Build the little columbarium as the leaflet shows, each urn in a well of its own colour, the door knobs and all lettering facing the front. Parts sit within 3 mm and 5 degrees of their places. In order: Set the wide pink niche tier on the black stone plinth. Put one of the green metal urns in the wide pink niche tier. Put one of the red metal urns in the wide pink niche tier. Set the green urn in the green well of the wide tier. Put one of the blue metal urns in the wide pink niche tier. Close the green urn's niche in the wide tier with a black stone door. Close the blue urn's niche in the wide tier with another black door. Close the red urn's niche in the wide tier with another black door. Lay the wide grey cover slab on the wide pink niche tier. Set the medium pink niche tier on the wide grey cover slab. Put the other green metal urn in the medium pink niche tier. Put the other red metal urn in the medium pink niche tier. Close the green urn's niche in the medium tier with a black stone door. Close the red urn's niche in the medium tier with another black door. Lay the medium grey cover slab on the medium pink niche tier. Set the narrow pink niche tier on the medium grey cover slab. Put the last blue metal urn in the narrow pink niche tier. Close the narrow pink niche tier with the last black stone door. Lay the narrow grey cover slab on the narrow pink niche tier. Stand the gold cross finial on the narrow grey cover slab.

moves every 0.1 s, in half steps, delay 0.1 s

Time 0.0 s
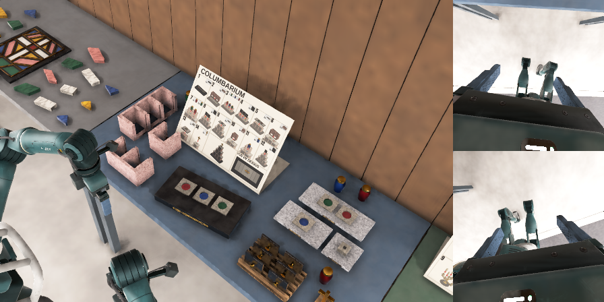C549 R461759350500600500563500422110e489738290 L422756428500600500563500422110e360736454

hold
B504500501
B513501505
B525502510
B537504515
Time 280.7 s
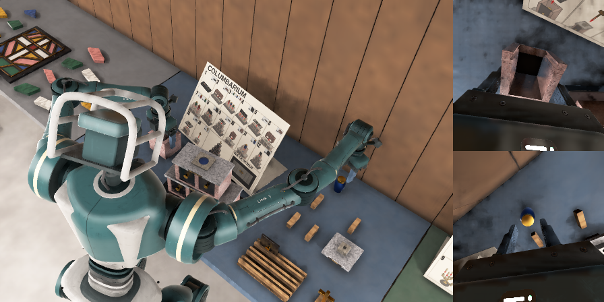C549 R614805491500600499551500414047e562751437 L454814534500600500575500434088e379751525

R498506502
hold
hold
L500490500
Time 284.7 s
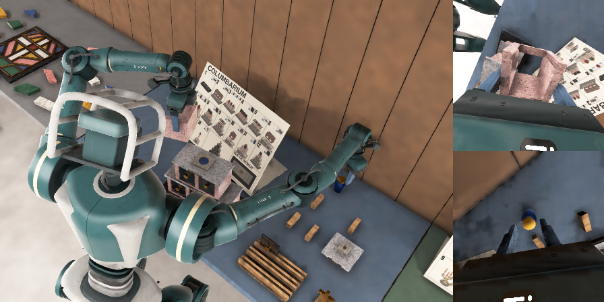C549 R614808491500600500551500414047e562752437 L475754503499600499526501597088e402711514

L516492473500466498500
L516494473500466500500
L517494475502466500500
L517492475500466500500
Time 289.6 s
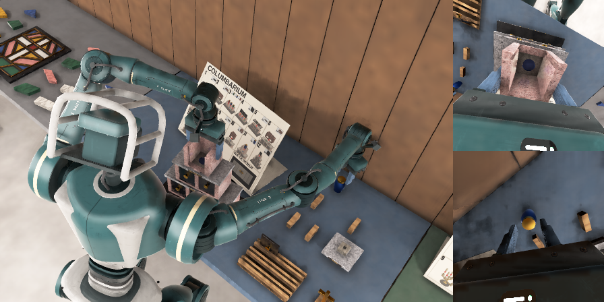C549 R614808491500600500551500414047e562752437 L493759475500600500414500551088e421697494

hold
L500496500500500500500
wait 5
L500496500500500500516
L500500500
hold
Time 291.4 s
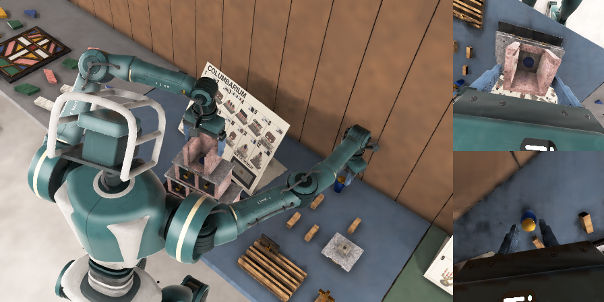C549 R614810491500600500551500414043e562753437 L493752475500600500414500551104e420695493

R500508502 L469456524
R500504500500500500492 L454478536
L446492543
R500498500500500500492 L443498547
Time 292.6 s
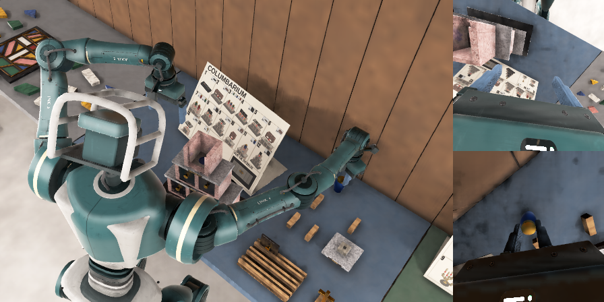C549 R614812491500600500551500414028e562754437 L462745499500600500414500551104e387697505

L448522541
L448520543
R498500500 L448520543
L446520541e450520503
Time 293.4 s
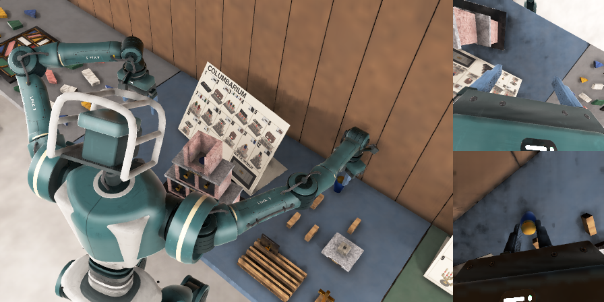C549 R613812491500600500551500414028e562754436 L438754518500600500414500551104e364708509

L460516530
L475510523
L487506513
hold
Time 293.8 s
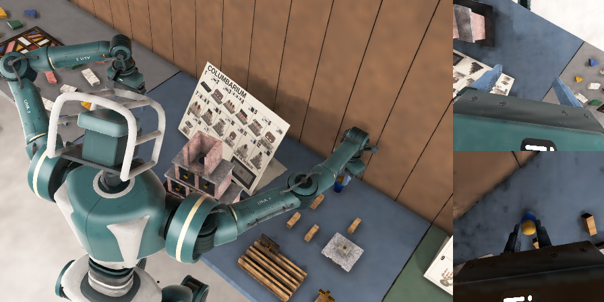C549 R613812491500600500551500414028e562754436 L430758525500600500414500551104e357713509

hold
R500498500 L500500500
R498488498
R496474496
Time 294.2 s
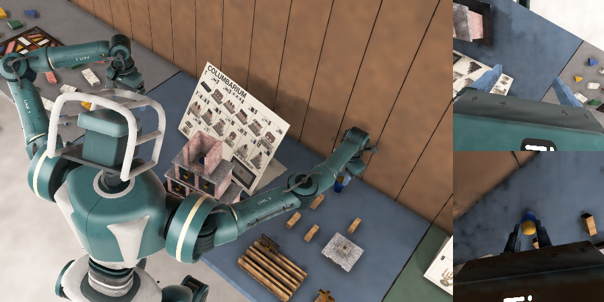C549 R613812491500600500551500414028e562754436 L429758525500600500414500551104e357714509

R492454492
R484438491500498502500
R470432490500496502500
R458432490500494502500
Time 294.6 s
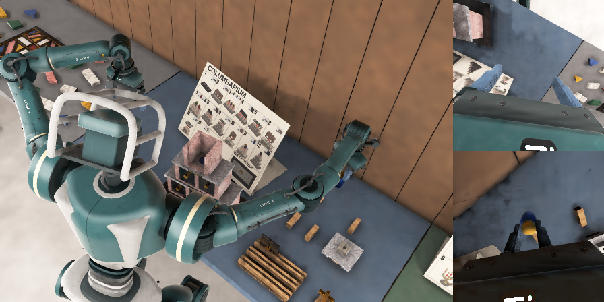C549 R611801490500600500552500414028e565750431 L429758525500600500414500551104e357714509

R453436485500494500500
R453440483500492500500
R453440483500492502500
R451440485498492502500
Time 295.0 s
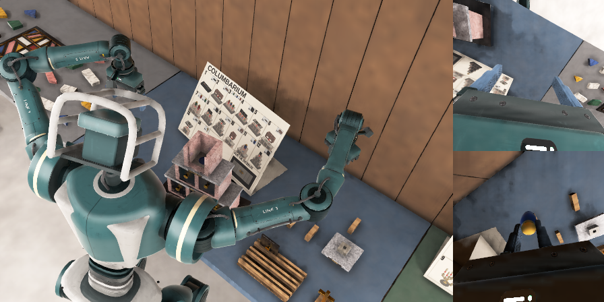C549 R601788487500600500556500417028e568745421 L429758525500600500414500551104e357714509

R451442487498492502500
R451442489500490500500
R453440487500492500500
R451438487500492502500
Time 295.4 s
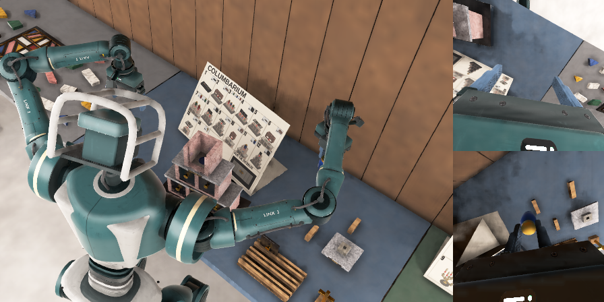C549 R590775484500600500561500421028e569741415 L429758525500600500414500551104e357714509

R451440487500490502500e499476490
R453442487500492500500e497466488
R451442487500492500500e493458488
R449442487500492500500e491456489
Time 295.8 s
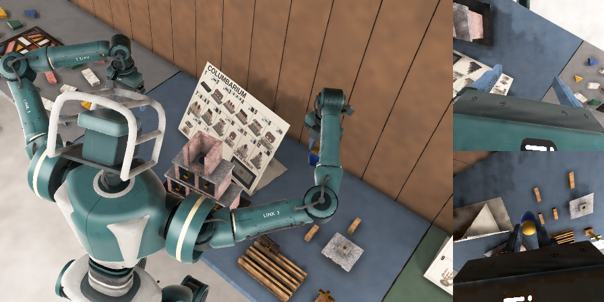C549 R579762481500600500566500425028e569736413 L429758525500600500414500551104e357714509

R447446487500492502500e491458489
R445450487500490502500e489458489
R438460491500490500500e486458491 Le500494498
R432466496500492500500e486456495
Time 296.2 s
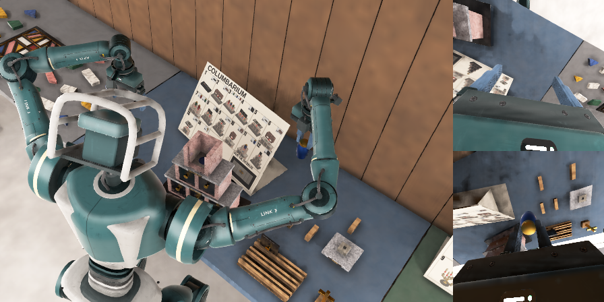C549 R567750478500600500571500430028e566727410 L429758525500600500414500551104e357714509

R430468498500492500500e482456497
R430468498500492500500e480454497
R430468498500492500500e476452499
R430466496500492502500
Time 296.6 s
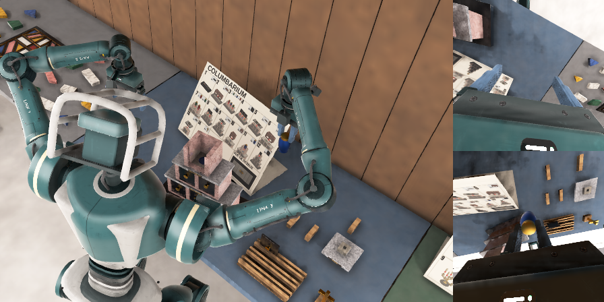C549 R552743478500600500575500434028e563717408 L429758525500600500414500551104e357713508

R430466494500492502500e480468507
R430466496500492500500
R430466496500492500500
R428468496500492502500
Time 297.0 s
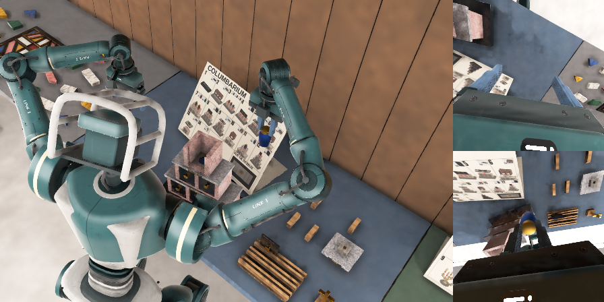C549 R536736477500600500579500439028e558709410 L429758525500600500414500551104e357713508

R426472496500492502500
R424474496500492500500e473466517
R424480496500494500500
R424486496500494500500
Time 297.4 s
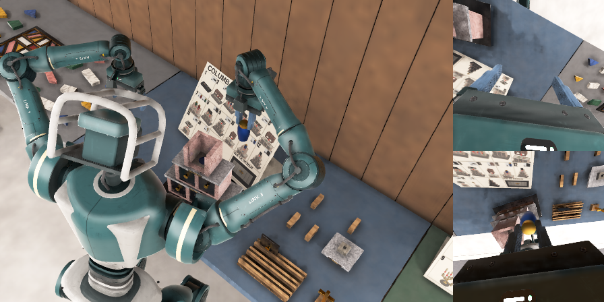C549 R520730476500600500583500444028e553703413 L429758525500600500414500551104e357713508

R422494498500494500500
R422498498500494500500e469474518
R426500496
R432500494500496502500
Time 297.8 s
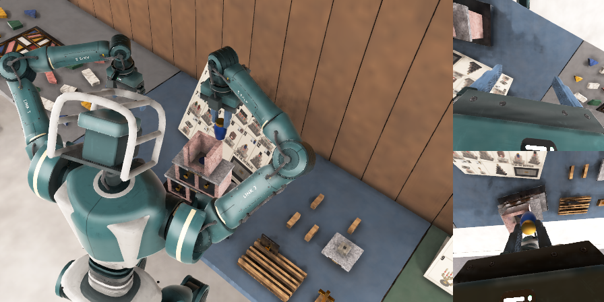C549 R503729475500600500585500447028e547697418 L429758525500600500414500551104e357713508

R450500495500496502500
R472500498
R488506499
R498516500
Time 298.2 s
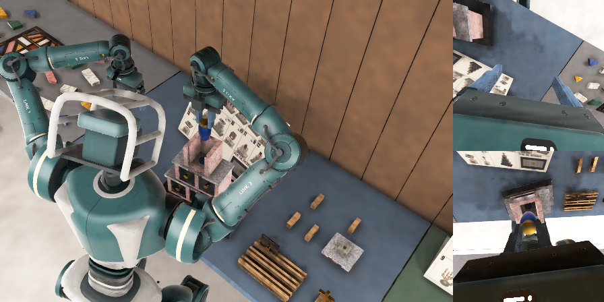C549 R494729474500600500586500449028e542694421 L429758525500600500414500551104e357713508

R502532498e508506496
R502544500
R500548500
R500552500
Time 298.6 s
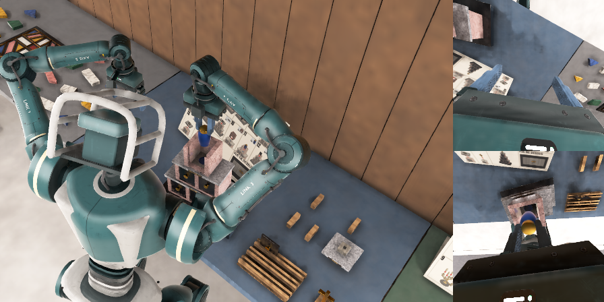C549 R494737474500600500586500449028e544695421 L429758525500600500414500551104e357713508

R500552498
R502550498
R500550498
R500546500
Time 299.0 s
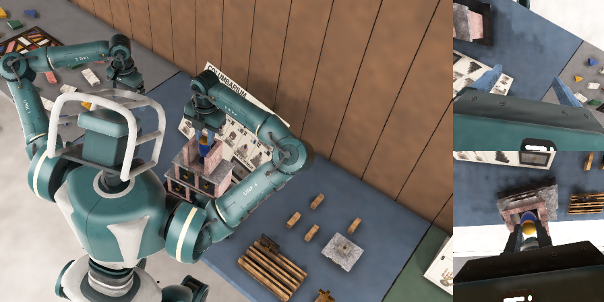C549 R494748474500600500586500449028e547699422 L429758525500600500414500551104e357713508

R500534500
R500520502
R500510500
hold
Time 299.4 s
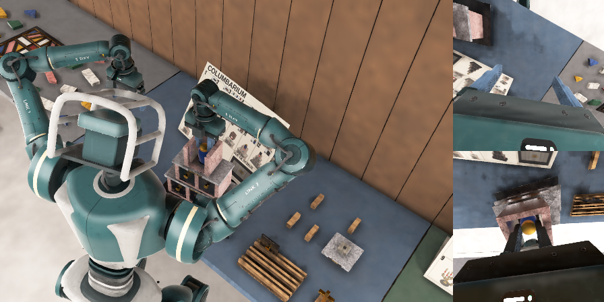C549 R494755474500600500586500449028e549702423 L429758525500600500414500551104e357713508

hold
hold
R498498502
R496498504
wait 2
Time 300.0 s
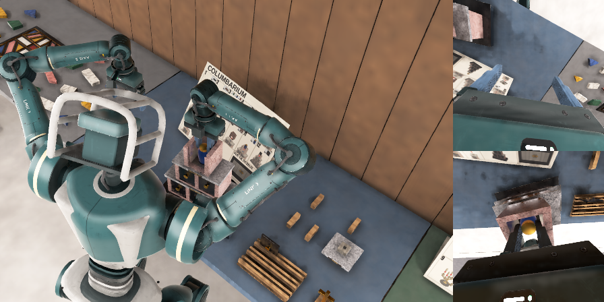C549 R493755474500600500586500449028e549702424 L429758525500600500414500551104e357713508

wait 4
R500500500
R498502500
R498504500
R500504502
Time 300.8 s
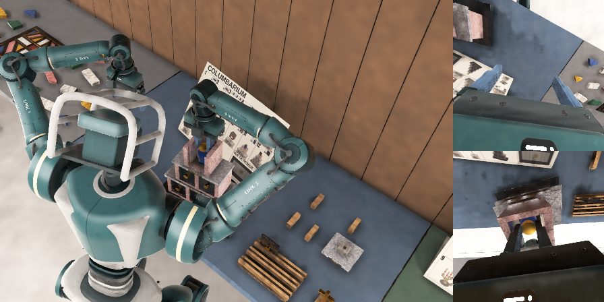C549 R493755475500600500586500449028e549702424 L429758525500600500414500551104e357713508

R500504502
hold
R500502500
R500504500
R500500500
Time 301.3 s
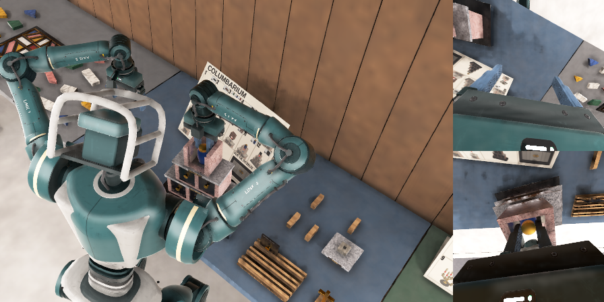C549 R493756475500600500586500449028e549702425 L429758525500600500414500551104e357713508

hold
hold
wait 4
R498498500
R498496500
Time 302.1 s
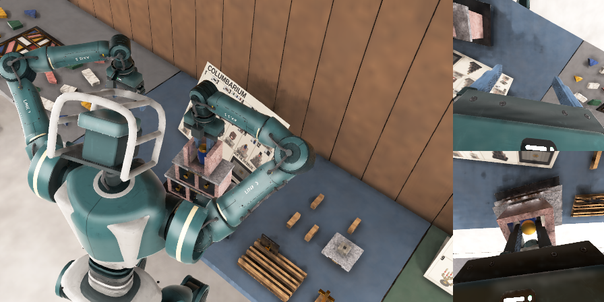C549 R493756475500600500586500449028e549702425 L429758525500600500414500551104e357713508

hold
R502498498
R502500498
R502502500
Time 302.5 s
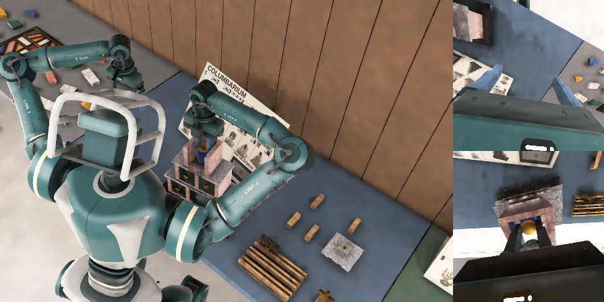C549 R493756475500600500586500449028e549702424 L429758525500600500414500551104e357713508

R500502500
R500502500
R500502500
R500504500
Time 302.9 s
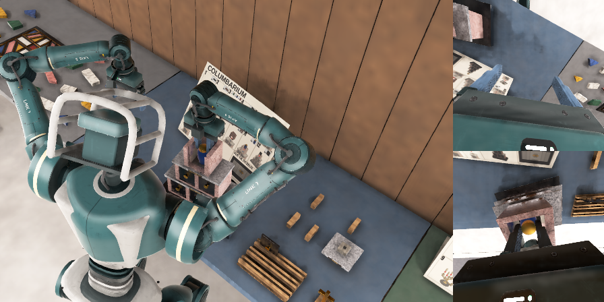C549 R493756475500600500586500449028e549702424 L429758525500600500414500551104e357713508

hold
R500502498
R500502498
R500504500
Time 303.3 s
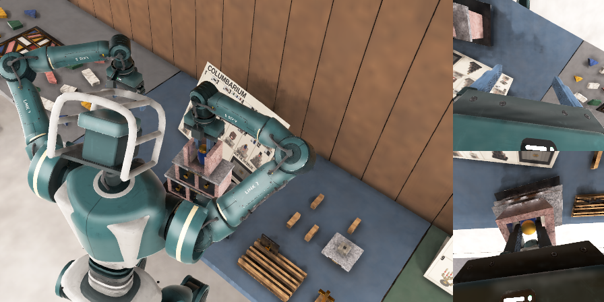C549 R493757474500600500586500449028e549703425 L429758525500600500414500551104e357713508

R500504500
R500500500
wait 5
R500500500500500500514
R500500500500500500504
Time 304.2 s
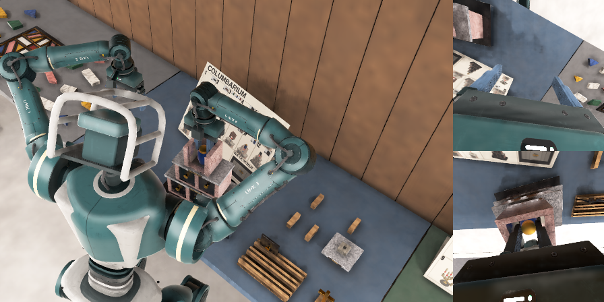C549 R493757474500600500586500449028e549703425 L429758525500600500414500551104e357713508

hold
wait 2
R500492500
R500480500
R500456500
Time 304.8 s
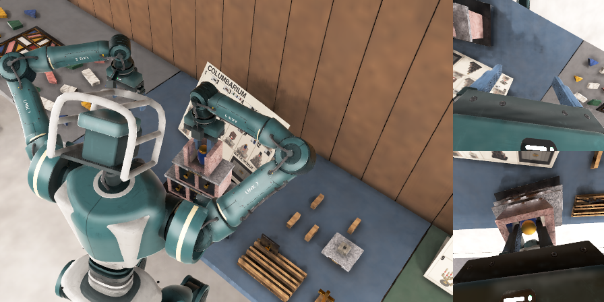C549 R493757474500600500586500449030e549703425 L429758525500600500414500551104e357713508

R502440498
R514442495500506500500
R529454492500516500500e502490472
R543476488500524500500
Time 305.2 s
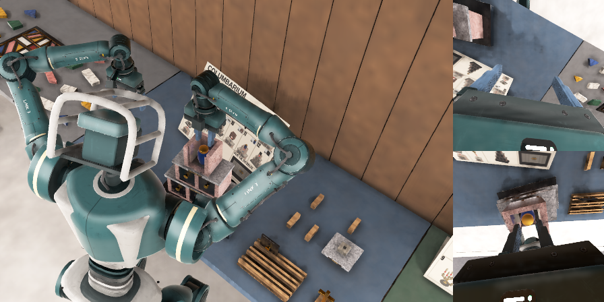C549 R494746474500600500585500447032e549701422 L429758525500600500414500551104e357713508

R553498485498528500503
R559508483498530500500
R559510483500532500495
R557510483500532498500e520518457
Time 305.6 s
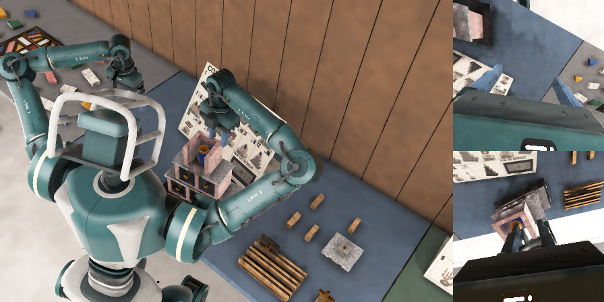C549 R505744471499600500573500431035e553703414 L429758525500600500414500551104e357713508

R557508483500530498494
R555510483500530500500
R557512483500530500500
R555514481500530500500
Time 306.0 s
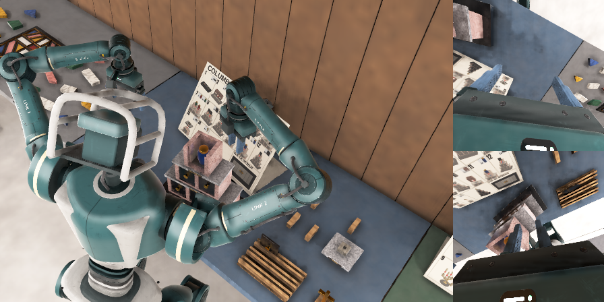C549 R518746467499600500554501416029e558708406 L429758525500600500414500551104e357713508

R555516479500532498500e516524463
R549524479498532498500
R539532478498530500503
R531540476500530500500
